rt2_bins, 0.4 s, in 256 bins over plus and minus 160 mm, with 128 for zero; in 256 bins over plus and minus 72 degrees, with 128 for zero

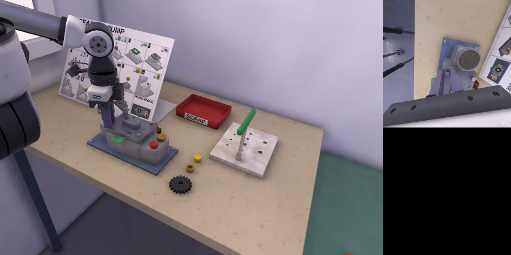R 559 117 98, 0 0 -100, 91 42 0, 16. Base. Camera 124 -336 517, 74 34 -58, 46 -88 7

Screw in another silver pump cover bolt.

0 128 128 128 128 128 126 255 128 128 128
